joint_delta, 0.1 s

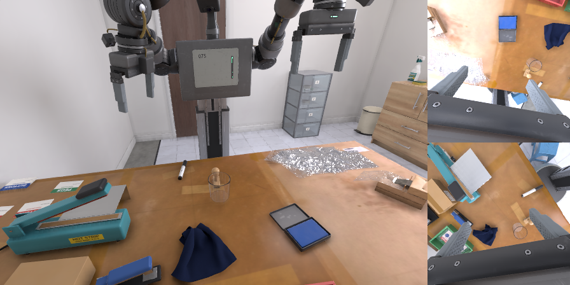R joints 134 14 -139 80 -79 49 71, 556 -280 390, -12 -14 -98, -91 42 5, 110. L joints 132 -1 -141 52 -84 63 126, 617 187 453, 0 0 -100, 0 -100 0, 110. Torso joints 722. Camera 1096 -142 518, -88 10 -46, 14 99 -4

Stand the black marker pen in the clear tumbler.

R480511511549520464332500 L501497495498500506498500 T499
